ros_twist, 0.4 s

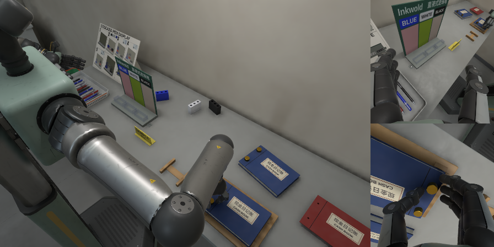R 339 -475 59, -1 0 -100, -55 83 1, 30, tips 0 -25 145, 23 22 146, 0 23 146, -23 22 146. L 300 399 262, 54 -66 -51, -71 -69 13, 126, tips 0 76 145, 23 -74 147, 0 -74 147, -23 -74 147. Base. Camera -13 -738 900, 47 52 -71, 72 -70 -4

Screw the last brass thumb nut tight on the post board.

right_twist: {linear: {x: -0.001, y: 0.000, z: -0.001}, angular: {x: 0.03, y: 0.01, z: 2.21}}
right_gripper: {position: 0.030}
right_thumb: {thumb_x: 0.000, thumb_y: 0.000, thumb_z: 0.000}
right_index: {index_x: 0.000, index_y: 0.000, index_z: 0.000}
right_middle: {middle_x: 0.000, middle_y: 0.000, middle_z: 0.000}
right_ring: {ring_x: 0.000, ring_y: 0.000, ring_z: 0.000}
left_twist: {linear: {x: 0.000, y: 0.000, z: 0.000}, angular: {x: 0.00, y: 0.00, z: 0.00}}
left_gripper: {position: 0.126}
left_thumb: {thumb_x: 0.000, thumb_y: 0.000, thumb_z: 0.000}
left_index: {index_x: 0.000, index_y: 0.000, index_z: 0.000}
left_middle: {middle_x: 0.000, middle_y: 0.000, middle_z: 0.000}
left_ring: {ring_x: 0.000, ring_y: 0.000, ring_z: 0.000}
cmd_vel: {linear: {x: 0.000, y: 0.000}, angular: {z: 0.000}}
